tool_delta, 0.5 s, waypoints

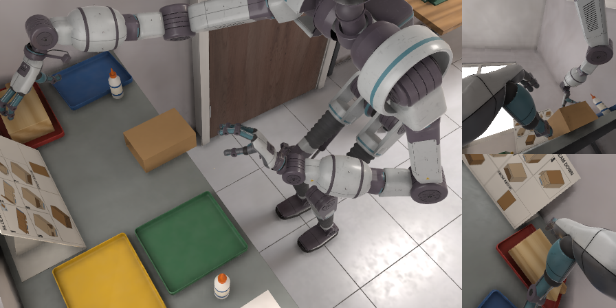R -623 1128 1033, -9 98 18, -62 9 -78, 119, tips 21 -45 130, 30 160 130, 6 161 132. L 25 1167 900, -98 15 13, 14 99 -1, 106, tips 22 5 153, 30 -121 155, 5 -121 154. Base. Camera 2030, 3 81 59, 100 -3 0

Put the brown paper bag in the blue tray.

R683401473492501438500t500501500i500499501m500500500 L499500500500500500501t500500500i500500500m500499500 B500500500
